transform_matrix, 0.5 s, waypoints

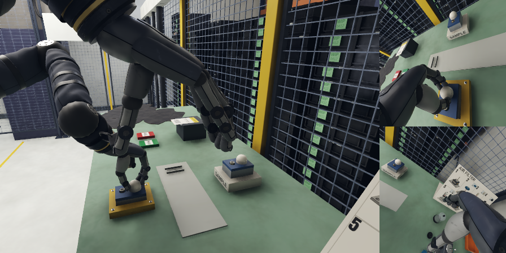R 571 -69 285, 0 0 -100, 100 0 0, 96, tips 15 -12 123, 21 106 124, 4 106 125, -13 107 122, -28 104 102. L 512 201 59, -1 0 -100, -81 -59 1, 23, tips 15 -28 124, 24 -66 125, 6 -66 125, -9 -40 59, -21 -40 53. Camera 532 -312 390, 23 91 -34, 97 -25 0
right matrix: 0.000 1.000 -0.001 0.571 1.000 0.000 0.001 -0.069 0.001 -0.001 -1.000 0.285; gripper: 0.096; thumb: 0.015 -0.012 0.123; index: 0.021 0.106 0.124; middle: 0.004 0.106 0.125; ring: -0.013 0.107 0.122; little: -0.028 0.104 0.102
left matrix: 0.590 -0.808 -0.006 0.512 -0.808 -0.590 -0.002 0.201 -0.002 0.006 -1.000 0.059; gripper: 0.023; thumb: 0.015 -0.028 0.124; index: 0.024 -0.066 0.125; middle: 0.006 -0.066 0.125; ring: -0.009 -0.040 0.059; little: -0.021 -0.040 0.053

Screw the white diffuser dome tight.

right matrix: 0.000 1.000 -0.001 0.571 1.000 0.000 0.000 -0.069 0.000 -0.001 -1.000 0.285
left matrix: -0.354 -0.935 -0.006 0.510 -0.935 0.354 0.003 0.201 -0.001 0.007 -1.000 0.057; gripper: 0.009; thumb: 0.016 -0.044 0.120; index: 0.023 -0.057 0.123; middle: 0.006 -0.059 0.122; ring: -0.010 -0.042 0.056; little: -0.021 -0.041 0.052
